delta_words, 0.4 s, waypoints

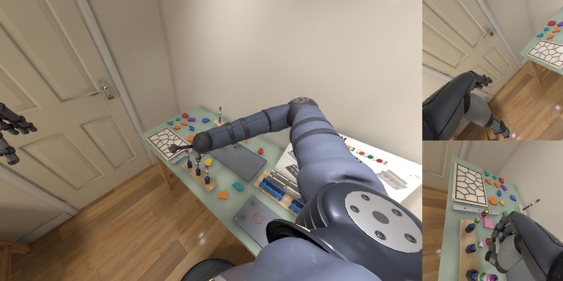R -66 517 428, -2 100 0, -22 0 98, 2, tips 17 34 106, 19 58 108, 7 44 65, -10 42 57, -22 41 52. L -442 227 235, 0 100 0, 51 0 -86, 96, tips 15 12 123, 21 -106 124, 4 -106 125, -13 -107 122, -28 -104 102. Base. Head -31 44. Camera 666, 0 69 73, 100 0 0

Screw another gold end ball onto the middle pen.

R down 1 near 3 cw 47 tipright 1 close 2t501502498i501495498m500500500r500500500l500500500 L left 1 tipaway 0 B500500500 E501500
